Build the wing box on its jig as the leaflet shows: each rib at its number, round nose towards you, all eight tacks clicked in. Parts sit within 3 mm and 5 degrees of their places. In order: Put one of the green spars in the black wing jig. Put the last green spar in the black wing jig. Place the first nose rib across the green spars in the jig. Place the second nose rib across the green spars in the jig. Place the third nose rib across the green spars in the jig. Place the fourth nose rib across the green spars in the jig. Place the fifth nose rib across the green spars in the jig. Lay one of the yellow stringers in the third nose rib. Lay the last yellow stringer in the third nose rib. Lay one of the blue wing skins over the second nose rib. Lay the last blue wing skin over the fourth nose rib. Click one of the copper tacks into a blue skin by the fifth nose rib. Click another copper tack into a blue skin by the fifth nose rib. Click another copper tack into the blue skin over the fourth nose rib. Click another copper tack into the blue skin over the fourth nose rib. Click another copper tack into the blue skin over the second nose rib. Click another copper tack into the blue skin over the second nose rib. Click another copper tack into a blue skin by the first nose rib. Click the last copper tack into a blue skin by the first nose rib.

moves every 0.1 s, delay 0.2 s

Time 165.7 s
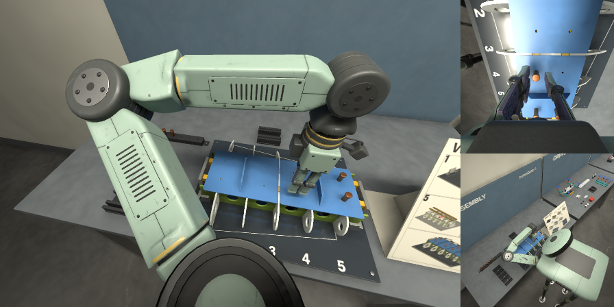C548 R541591311500600500520500598028e451541316 E500549

R455506532
R453507533e467510469
R453507533e472501466
R453506533e477494465
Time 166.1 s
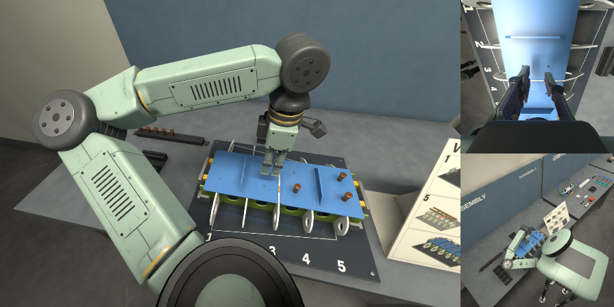C548 R524589323501600500520500598028e437550309 E500549

R453506534e481500471
R454506534e485504478
R454506533e489498479
R453506533e491497481
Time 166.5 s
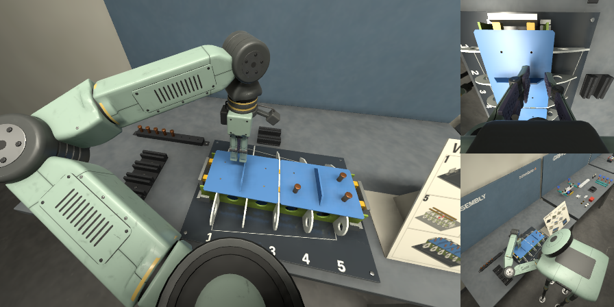C548 R505592337500600500519500598028e427550295 E500549

R453506534e493503488
R454506534e494509494
R454506534
R454506533
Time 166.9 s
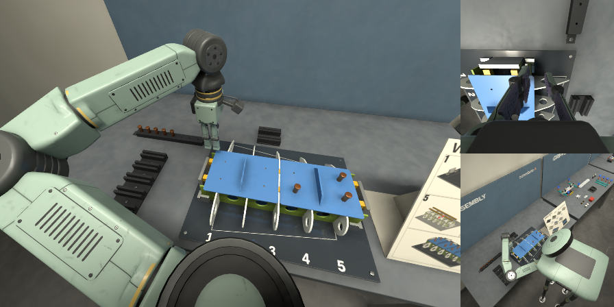C548 R486594350500600500519500598028e423552288 E500549

R454507533
R455507533e503494502
R456506533e505491505
R458506531e505498509
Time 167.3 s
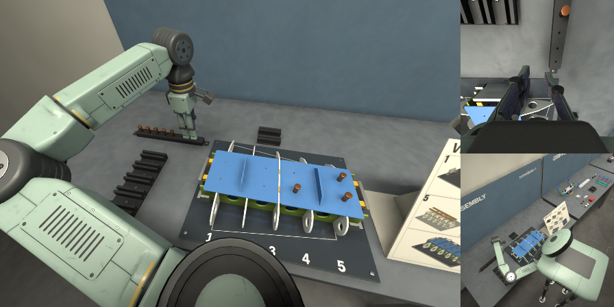C548 R466597364501600499519500598028e422556288 E500549

R465511527
R472515521
R483515514
R493513507
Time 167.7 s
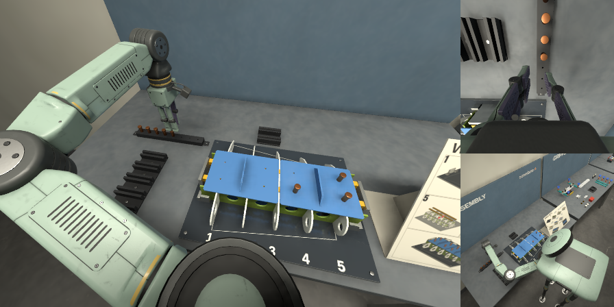C548 R449600376501600499519501598028e424555291 E500549

hold
R500503501
hold
hold
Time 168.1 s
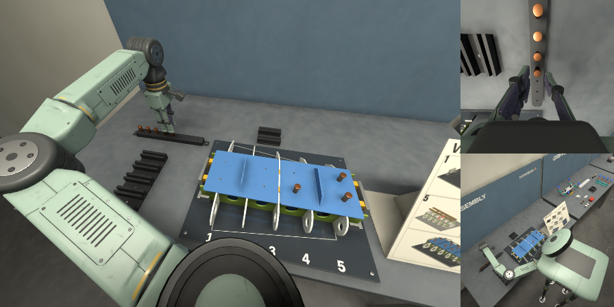C548 R444605380500600500520500598028e424557293 E500549

hold
hold
hold
R501500500
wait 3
R500505500
